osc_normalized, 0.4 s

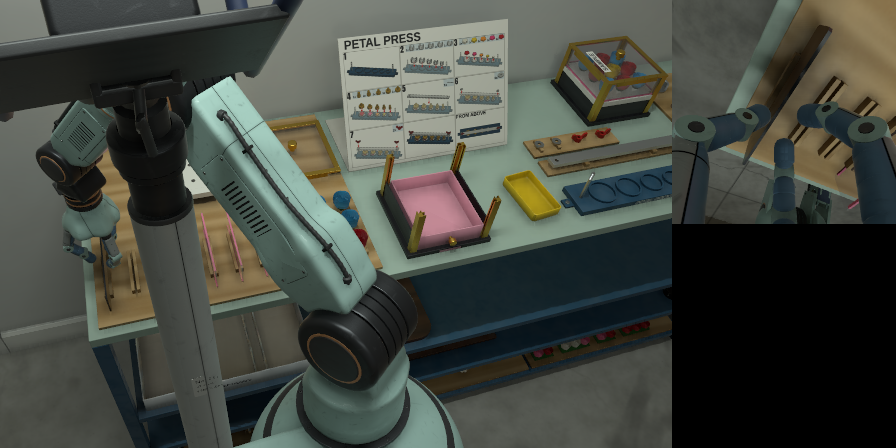R 402 323 79, 0 0 -100, -3 -100 0, 26, tips 0 -21 146, 18 10 147, -19 11 147. Base. Camera -405 216 1030, 60 -27 -75, -33 -94 7

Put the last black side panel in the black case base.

[-0.003, 0.020, -0.113, 0.000, 0.000, 0.000, 0.67, 0.000, 0.000, 0.000, -0.010, -0.006, -0.003, 0.007, -0.007, -0.003, 0.000, 0.000, 0.000]
